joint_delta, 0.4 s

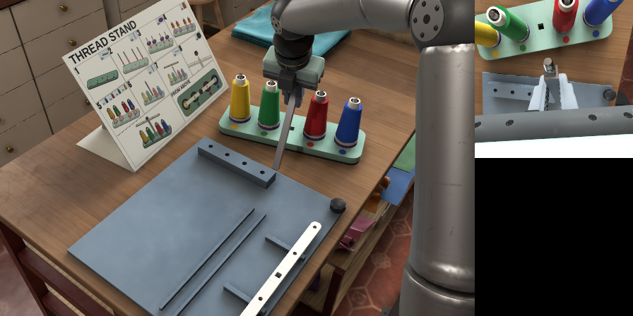R joints 51 25 18 96 -25 50 -122, 466 -375 200, 6 -28 -96, -98 -19 0, 14. Torso joints 480. Base. Camera 103 335 762, 42 -60 -68, -81 -59 1

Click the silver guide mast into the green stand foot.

R432526414485324378603486 B500500500
